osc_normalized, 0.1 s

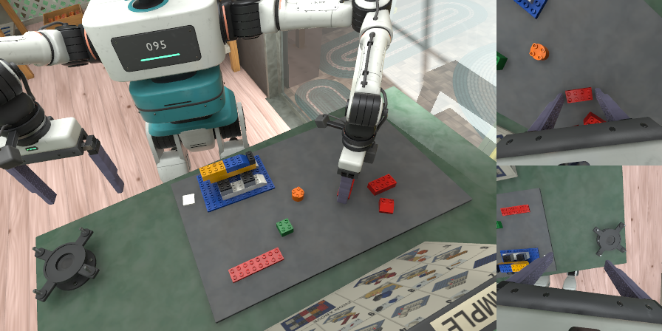R 495 -154 237, 0 0 -100, 0 -100 0, 128. L 444 421 22, 0 0 -100, -86 51 0, 79. Base. Camera 895 177 718, -64 0 -77, 13 99 -10

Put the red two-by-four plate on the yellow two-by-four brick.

[0.000, 0.000, 0.000, 0.000, 0.000, 0.000, -1.00, 0.000, 0.000, 0.000, 0.000, 0.000, 0.000, 0.38, 0.000, 0.000, 0.000]
